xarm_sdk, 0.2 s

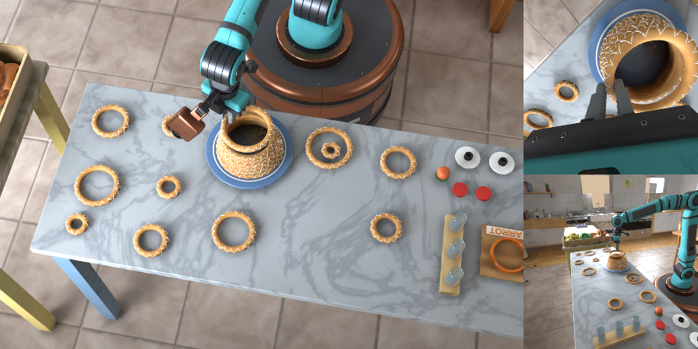R 684 -60 127, 0 0 -100, 26 97 0, 16. Camera 1485 315 1620, -41 -15 -90, -33 95 -1
arm.set_servo_cartesian([684.3, -60.3, 127.1, -179.9, 0.0, 164.9])
arm.set_gripper_position(123)

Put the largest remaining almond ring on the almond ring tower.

arm.set_servo_cartesian([686.0, -57.6, 119.8, -180.2, 0.1, 164.8])
arm.set_gripper_position(79)
